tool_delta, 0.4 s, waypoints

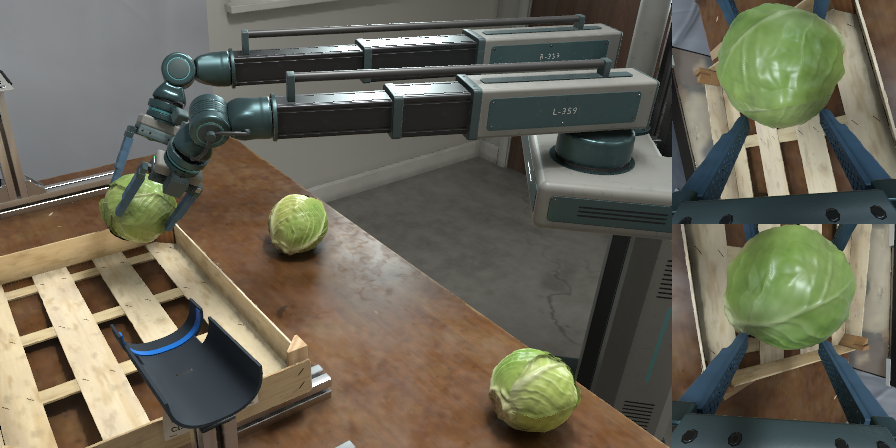R -371 580 1143, -31 82 -48, -81 -49 -32, 80. L -328 578 1033, -56 82 15, 81 50 32, 80. Camera 752, 1 50 87, 100 -1 0

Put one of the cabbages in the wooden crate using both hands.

R523508508499504500500 L495499497500501499500
